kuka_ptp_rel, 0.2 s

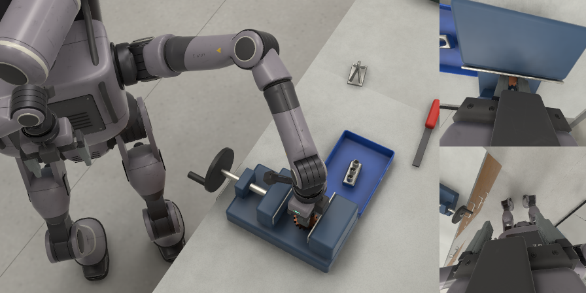R joints 122 -2 -72 71 -62 114 -95, 339 38 340, 0 0 -100, 0 -100 0, 94. L joints -45 127 16 72 -52 69 -141, 462 529 74, 0 0 -100, 70 -71 0, 20. Torso joints 330. Camera 1112 306 1507, -53 4 -85, 21 97 -9

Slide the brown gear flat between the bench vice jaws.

R: PTP_REL {A1 0.00, A2 -0.18, A3 -0.06, A4 -0.30, A5 -0.07, A6 0.03, A7 -0.15}
L: PTP_REL {A1 -0.41, A2 -0.06, A3 -0.02, A4 -0.17, A5 0.11, A6 -0.27, A7 -0.02}
L: GRIP(38.1)
